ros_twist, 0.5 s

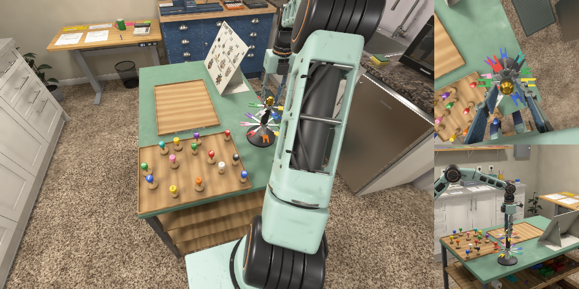R 558 -258 232, 0 0 -100, -19 -98 0, 47. Base. Head -15 50. Camera -6 115 703, 62 -17 -77, -26 -97 0

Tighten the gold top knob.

twist: {linear: {x: 0.000, y: -0.001, z: 0.000}, angular: {x: 0.00, y: 0.00, z: 0.00}}
gripper: {position: 0.007}
cmd_vel: {linear: {x: 0.000, y: 0.000}, angular: {z: 0.000}}
head: {pan: 0.00, tilt: 0.00}
